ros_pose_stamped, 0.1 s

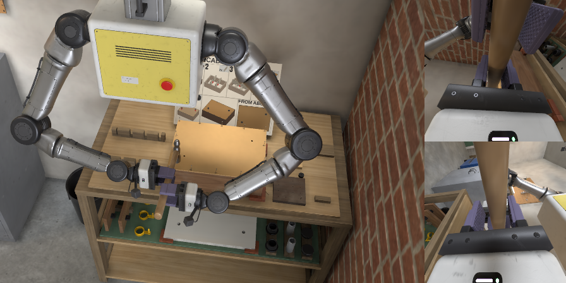R -240 -77 230, 1 100 0, -4 0 100, 46. L -169 -86 230, -1 -100 -1, -2 1 -100, 27. Base. Camera -1106 -267 1416, 69 4 -73, 11 -99 5
right_pose: {position: {x: -0.2395, y: -0.0774, z: 0.2298}, orientation: {x: -0.013, y: 0.707, z: 0.707, w: 0.018}}
right_gripper: {position: 0.0457}
left_pose: {position: {x: -0.1690, y: -0.0858, z: 0.2303}, orientation: {x: 0.004, y: -0.709, z: 0.705, w: 0.009}}
left_gripper: {position: 0.0272}
base: {forward: 0.0000, left: 0.0000, turn_left: 0.000}

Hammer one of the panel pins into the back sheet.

right_pose: {position: {x: -0.2395, y: -0.0775, z: 0.2297}, orientation: {x: -0.011, y: 0.707, z: 0.707, w: 0.016}}
left_pose: {position: {x: -0.1689, y: -0.0861, z: 0.2315}, orientation: {x: -0.002, y: -0.708, z: 0.706, w: 0.003}}
left_gripper: {position: 0.0000}
base: {forward: 0.0000, left: 0.0001, turn_left: 0.000}
